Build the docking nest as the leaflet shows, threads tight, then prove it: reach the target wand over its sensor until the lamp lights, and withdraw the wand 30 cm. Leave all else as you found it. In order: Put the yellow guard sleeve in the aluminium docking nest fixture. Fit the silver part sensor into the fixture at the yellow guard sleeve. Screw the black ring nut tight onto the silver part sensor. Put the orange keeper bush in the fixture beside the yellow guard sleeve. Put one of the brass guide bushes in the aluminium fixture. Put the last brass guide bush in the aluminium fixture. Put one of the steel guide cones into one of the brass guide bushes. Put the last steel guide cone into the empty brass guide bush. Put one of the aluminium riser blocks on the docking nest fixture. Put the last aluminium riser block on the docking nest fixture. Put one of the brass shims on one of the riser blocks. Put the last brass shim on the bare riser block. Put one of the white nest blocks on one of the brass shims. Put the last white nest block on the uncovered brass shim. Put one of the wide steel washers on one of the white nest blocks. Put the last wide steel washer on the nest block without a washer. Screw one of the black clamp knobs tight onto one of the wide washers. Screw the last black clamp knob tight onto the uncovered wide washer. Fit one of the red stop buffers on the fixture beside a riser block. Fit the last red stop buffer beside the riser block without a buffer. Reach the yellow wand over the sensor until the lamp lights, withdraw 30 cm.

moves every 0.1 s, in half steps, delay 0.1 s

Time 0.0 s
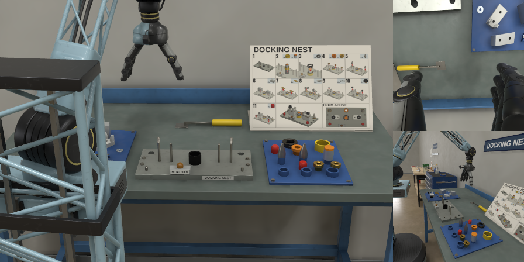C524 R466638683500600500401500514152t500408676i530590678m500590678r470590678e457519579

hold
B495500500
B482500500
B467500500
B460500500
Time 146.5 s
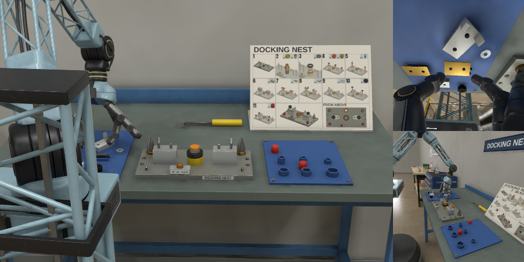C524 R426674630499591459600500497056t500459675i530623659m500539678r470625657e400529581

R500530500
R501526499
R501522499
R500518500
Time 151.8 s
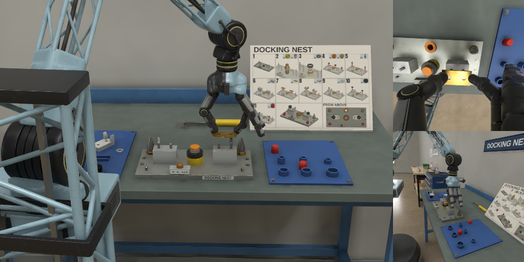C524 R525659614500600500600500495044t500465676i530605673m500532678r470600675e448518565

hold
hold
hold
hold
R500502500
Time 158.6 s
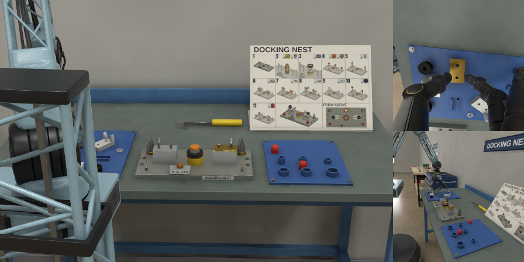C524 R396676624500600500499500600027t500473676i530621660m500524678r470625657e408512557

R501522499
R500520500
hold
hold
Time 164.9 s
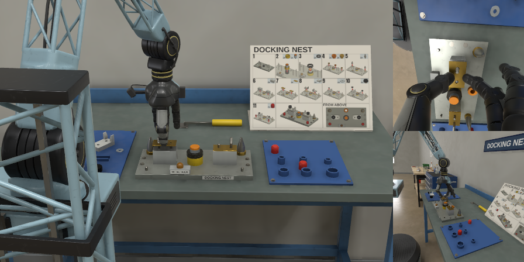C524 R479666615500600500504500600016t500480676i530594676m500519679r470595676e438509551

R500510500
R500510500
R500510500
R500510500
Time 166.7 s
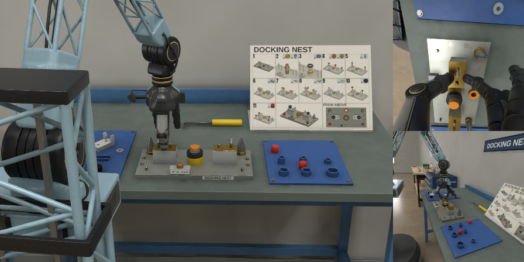C524 R479669615500600500504500600020t500477676i530617663m500520678r470617663e439510554

R490494499t500496500m500503500r500506495
R476488497t500494500i500505496m500506500
R449486494t500491500m500510500
R423490490t500489500m500511500
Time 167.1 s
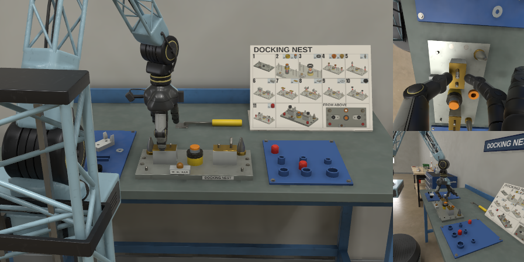C524 R477668615500600500503500600026t500474676i530620661m500524678r470624657e438510553

R403496489t500490500m500509500
R396500488
R396504488m500503500
R395506489500498500500
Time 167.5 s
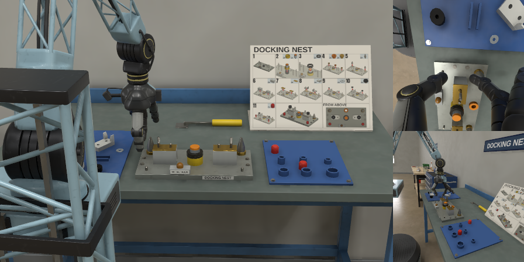C524 R459667612500600500504500600048t500463676i530623658m500535678r470624657e431507547

R395506489
R394508486
R396508488
R396510488
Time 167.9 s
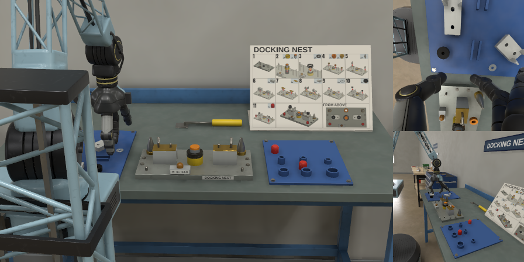C524 R438668610501600500503500600051t500462676i530623658m500536678r470624657e424506544

R397510489
R402510487
R419508489
R440506492
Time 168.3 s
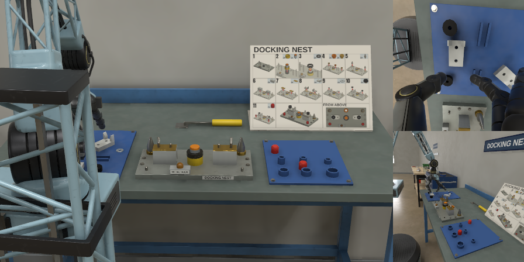C524 R418670608501600500503500600051t500462676i530623658m500536678r470624657e417505543

R466504496
hold
hold
hold
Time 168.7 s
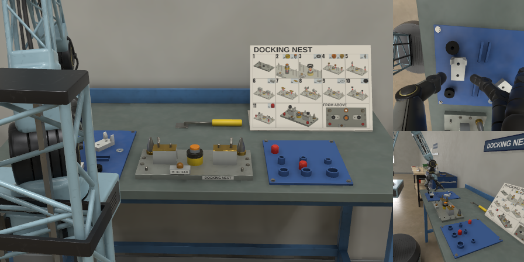C524 R409671607501600500503500600051t500462676i530623658m500536678r470624657e414506543

R500500500500498500500
hold
hold
R500514500
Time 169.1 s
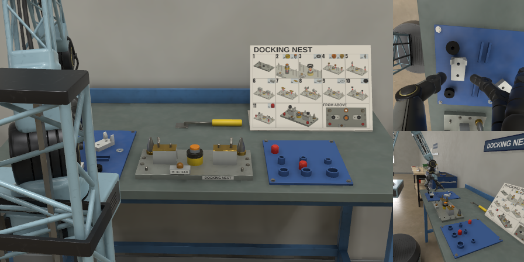C524 R409671607500600500502500600051t500462676i530623658m500536678r470624657e414506543

R500528500
R500540500
R501540499
R501536499
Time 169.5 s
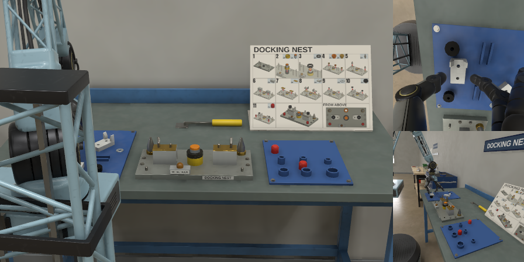C524 R409676607500600500502500600051t500462676i530623658m500536678r470624657e413508548

R500528500
R500516500
R500506500
hold
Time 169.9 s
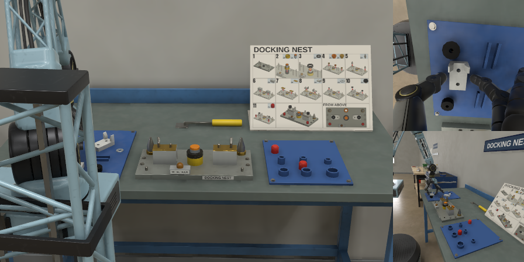C524 R409682607501600500502500600051t500462676i530623658m500536678r470624657e412510554

Rt500502500m500498500
Rt500505500m500495500
Rt500509500m500491500
Rt500511500m500489500
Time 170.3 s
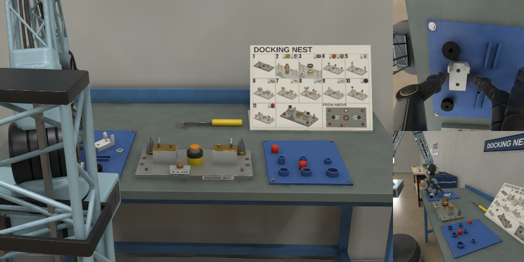C524 R409682607500600500502500600046t500464676i530623658m500533678r470624657e412510554

Rt500502499i500501499m500497499
Rt500507498i500499501m500489497r500496504
Rt500513496i500495504m500479493r500493506
Rt500517495i500492507m500474491r500493506
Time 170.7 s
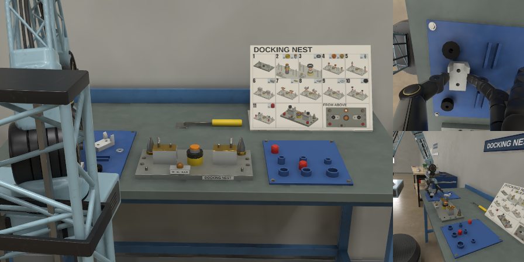C524 R409682607500600500502500600035t500469676i530622659m500528678r470623658e412510554

Ri500491507m500476491r500492506
Rt500518494i500492506m500475491r500492506
Ri500492506r500492506
Ri500492505r500492505
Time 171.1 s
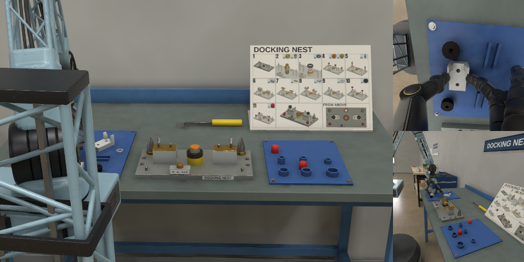C524 R409682607500600500502500600033t500470675i530613667m500526677r470614666e412510554

Rr500492505
Ri500498501r500492505
R500490500i500496502r500492505
R503470500i500495503
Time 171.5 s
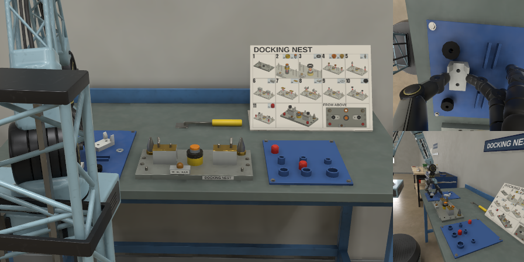C524 R409682607500600500502500600033t500470675i530606671m500526677r470604672e412510554

R513444501
R528422501i500496502r500499500
R554414503
R578422505
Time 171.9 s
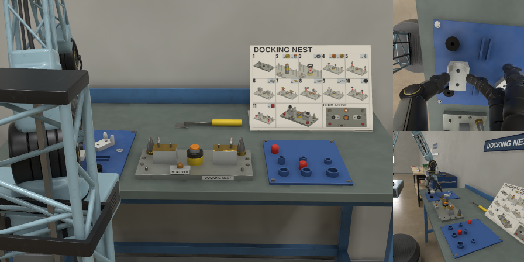C524 R413670607500600500502500600033t500470675i530600674m500526677r470599675e415506544

R597438506i500498501r500497501
R607454507
R611464505
R612472506499502499500i500498501r500497501
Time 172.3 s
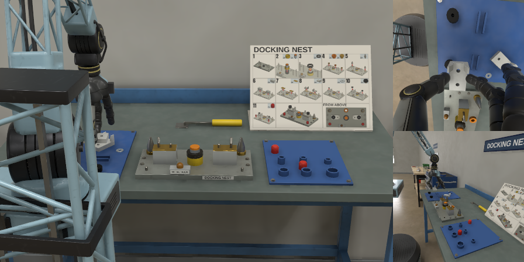C524 R432658608500600500502500600033t500470675i530598675m500526677r470597675e423502533

R615478506
R617484507
R618488506499500499500
R618490506
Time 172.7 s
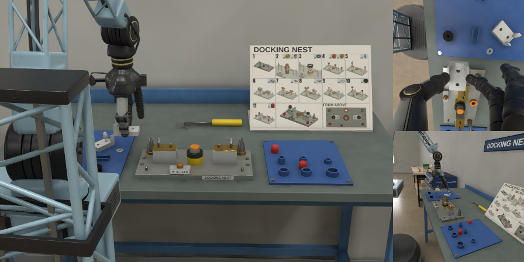C524 R455654609500600500503500600033t500470675i530597676m500526677r470595676e428502532

R618494506497502497500
R618498506e525514541
R617500507e528516544
R615502506e532518545
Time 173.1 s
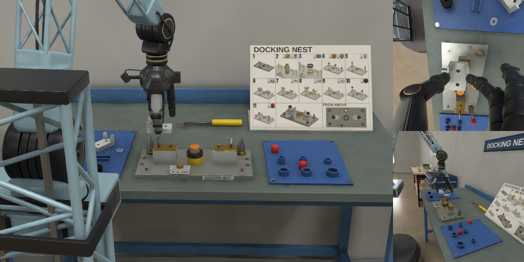C524 R479653610500600498503502600033t500470675i530597676m500526677r470594676e433504539

R616504505
R618506506
R615508506499500499500
R608510505
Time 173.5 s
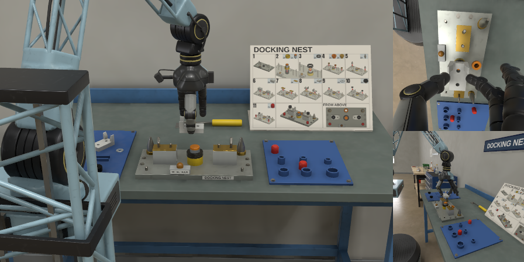C524 R502654611500600498503502600033t500470675i530597676m500526677r470594676e441508548

R595512504
R580512504501502499500
R557514502
R536516502
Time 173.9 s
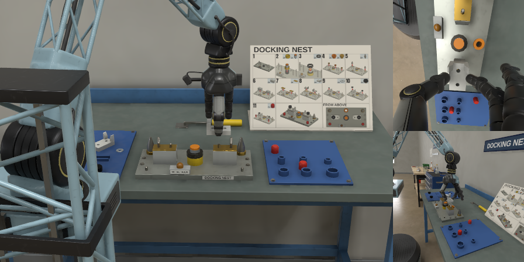C524 R522656612500600497504503600033t500470675i530597676m500526677r470594676e453515557

R516516501
hold
R500502500
hold
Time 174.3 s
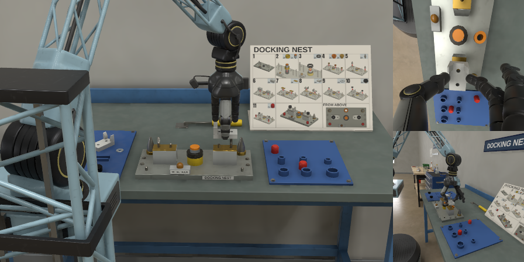C524 R524659612500600498504502600033t500470675i530597676m500526677r470594676e454516559

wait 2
R500502500
R500506500
R500510500
R500512500
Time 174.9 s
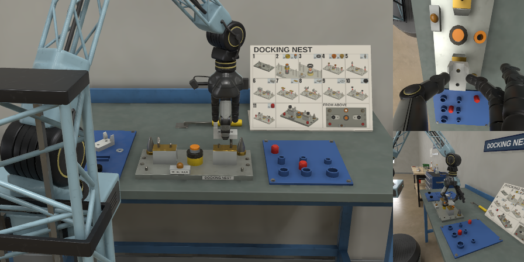C524 R524659613500600498504502600033t500470675i530597676m500526677r470594676e455516559

R500512500
R500510500
R500514500
R500512500
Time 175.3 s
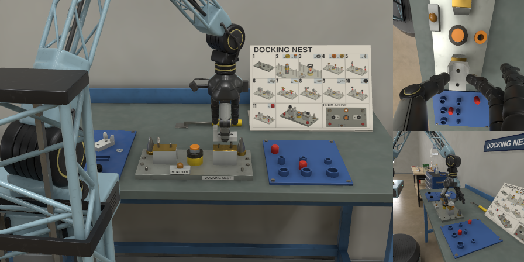C524 R524661613500600498504502600033t500470675i530597676m500526677r470594676e455517560

R500510500
R500510500
R500510500
R500510500
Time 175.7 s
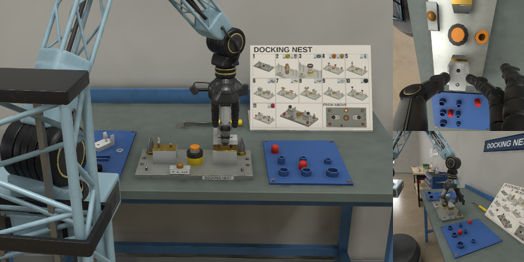C524 R524664613500600498504502600033t500470675i530597676m500526677r470594676e456518561

R500510500
R500512500
R500510500
R500510500
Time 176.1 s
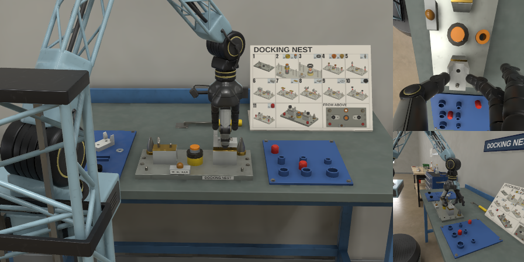C524 R524666613500600498504502600033t500470675i530597676m500526677r470594676e457518562

R500510500
R500510500
hold
hold
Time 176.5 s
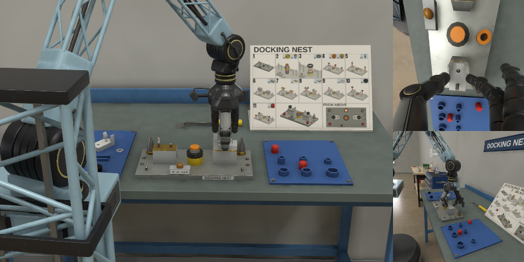C524 R524668613500600497504503600033t500470675i530597676m500526677r470594676e457519563

hold
Rt500514496m500481494
Rt500505499m500493499
Rt500499500m500500501
Rm500501500
Rt500499500
R500502500t500499500m500501499
Rt500497500m500502500
Rt500493500i500509495m500508500r500510495
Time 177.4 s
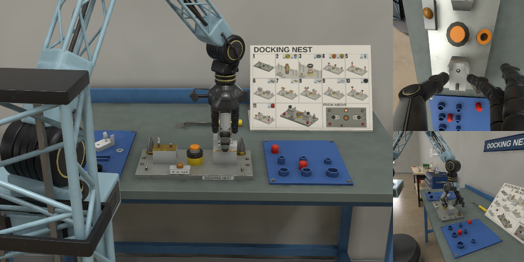C524 R524668613500600498504502600038t500467676i530597676m500529678r470594676e457519563

Rt500492500i500516491r500517491
Rt500495500i500516490r500517491
Rt500499500i500514490m500502500r500516489
Ri500509493r500514489
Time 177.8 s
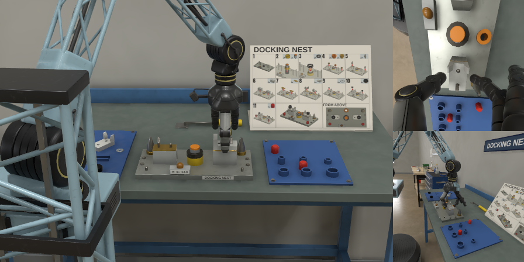C524 R524668613500600498504502600052t500461676i530613666m500536678r470612667e458519563

R500496500t500498500i500511491m500502500r500512491
R497480500t500495500m500506500
R490460502500502500500t500491500m500509500
R468438512500506500500t500489500i500503498m500511500r500501499
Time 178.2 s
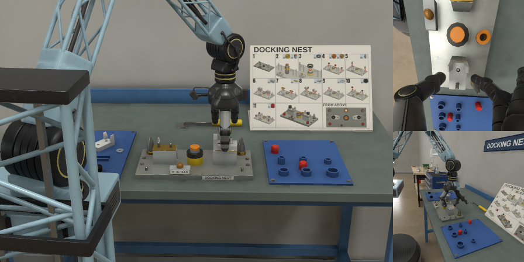C524 R523665613500600498505502600060t500458676i530623658m500541678r470624657e456518561

R443430519500510500500t500490500m500510500
R417442530500514500500t500493500
R401462533500518500500
R393484539499520501500
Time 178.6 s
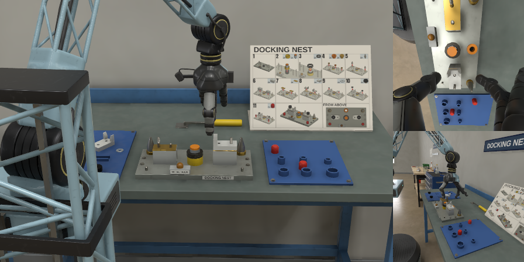C524 R511654617501600498512501599077t500449676i530623658m500550678r470625657e448513556

R390496536499520501500i500502498
R389506538500518500500
R390512536500518500500e451498507
R392518537501520501500
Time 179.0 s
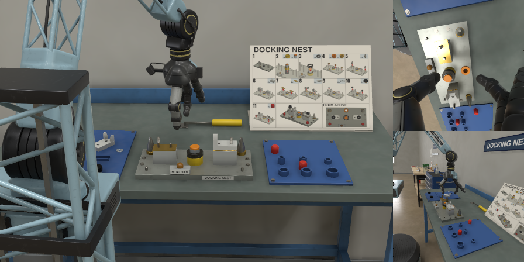C524 R489653624501600498526502597079t500448676i530623659m500550678r470625657e438510554

R393522539501520501500i500503497
R393524536501520501500
R393526536501518501500
R393528536501518501500
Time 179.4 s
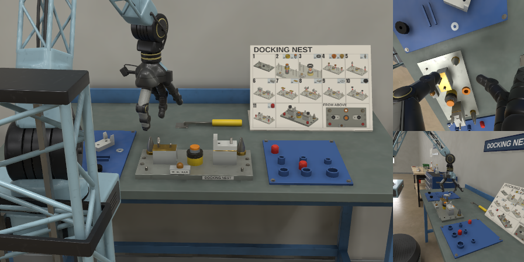C524 R468658632500600499540501592079t500448676i530623659m500550678r470625657e429511557

R396530536500518500500
R396532536501520501500
R396536536501518501500
R397536534503518500500
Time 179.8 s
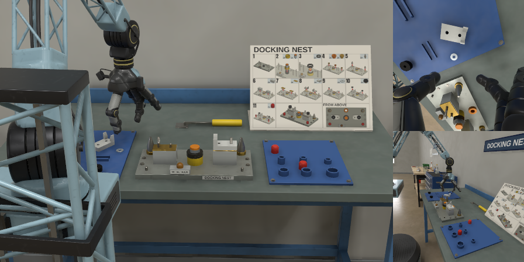C524 R444665640500600499553501585079t500448676i530622659m500550678r470625657e418514563

R404534532503516500500
R421528526501514501500
R446522519501510501500
R472512510
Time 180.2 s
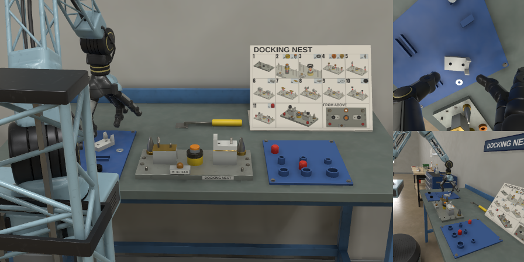C524 R429671645500600499561500579079t500448676i530622659m500550678r470625657e411517567

hold
hold
hold
hold
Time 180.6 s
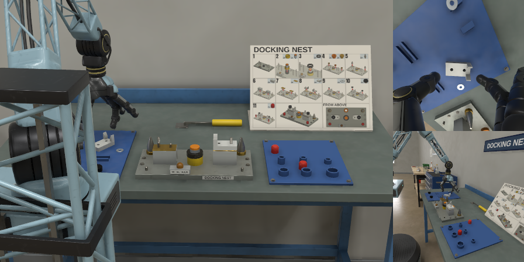C524 R426671646500600500562500579079t500448676i530622659m500550678r470625657e409518569

R500514500e492508509
R500528500
R500540500
R501538499
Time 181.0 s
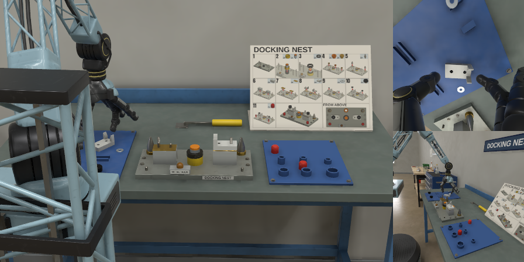C524 R426675646500600500561500579079t500448676i530622659m500550678r470625657e408520570

R501536499
R499528499
R500516500
R501506499
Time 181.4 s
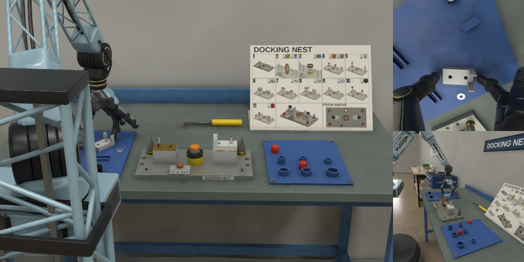C524 R426682646500600500561500579079t500448676i530622659m500550678r470625657e408523575

hold
Rt500502500i500502498m500498500
Rt500505500m500495500
Rt500509500m500491500
Rt500511500m500489500
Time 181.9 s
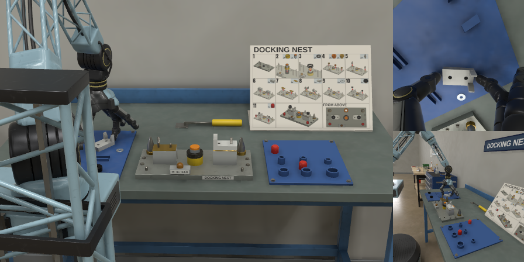C524 R426682646500600500561500579074t500450676i530622660m500548678r470625657e408523575

Rt500503500m500496500r500499501
Rt500508499i500500499m500488498r500495505
Rt500514497i500497503m500477495r500493506
Rt500518496i500494505m500472493r500493506
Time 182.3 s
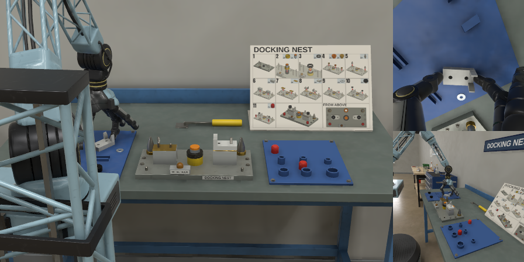C524 R426682646500600500561500579065t500454676i530620662m500543678r470623659e408523575

Ri500493505m500474494r500492506
Rt500519496i500493505m500472493r500492506
Ri500494504r500492506
Ri500493505r500492505
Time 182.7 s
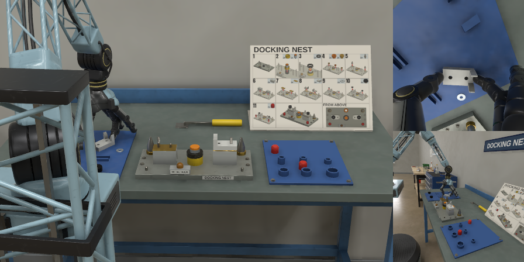C524 R426682646500600500561500579063t500456675i530611668m500542678r470612667e408523575

Ri500493505r500492505
hold
R501488499i500500499r500493504
R501468499
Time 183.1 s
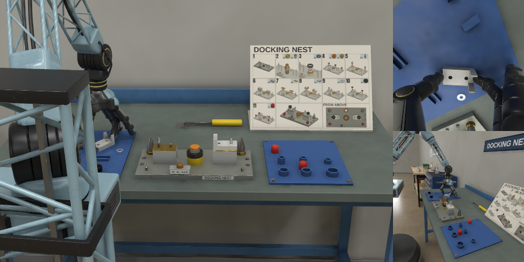C524 R426682646500600500561500579063t500456675i530605672m500542678r470605672e408523575

R515444492500508500500
R537426479500520500500r500496502
R562424464500532500500
R578432452500540500500
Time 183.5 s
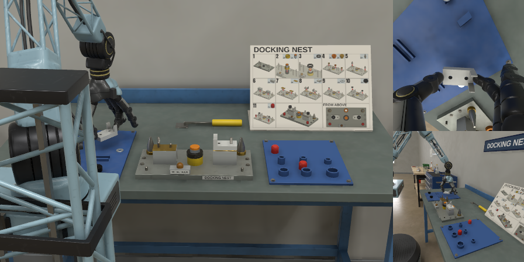C524 R433669642500600501571500571063t500456675i530602674m500542678r470599675e410516565

R589448445499546501500
R596458443499548501500r500498501
R601468440499550499500
R603474439499552499500
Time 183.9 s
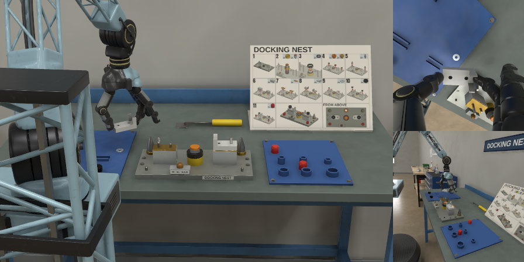C524 R449660632499600501588500548063t500456675i530602674m500542678r470598676e415511557

R600482439499552499500
R599486440499550499500
R588492447499544499500
R574496456499538499500
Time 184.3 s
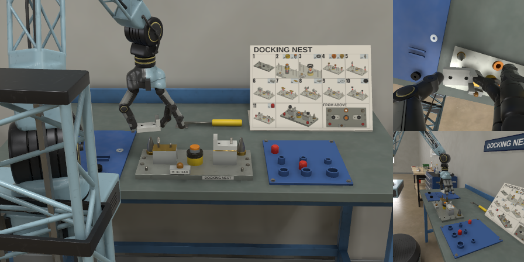C524 R471656619499600501599500511063t500456675i530602674m500542678r470597676e422508550

R555504468499528499500
R534514480499518499500
R516516491
R505510497
